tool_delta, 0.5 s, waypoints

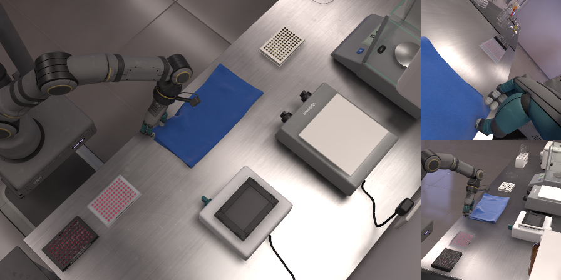R -140 1378 625, 0 100 0, -72 0 -70, 27, tips 13 19 104, 18 59 105, 4 59 105. Camera 2295, 1 92 39, 100 -1 0

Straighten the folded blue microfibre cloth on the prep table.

R500498503500500500499t500500500i500500500m500501499
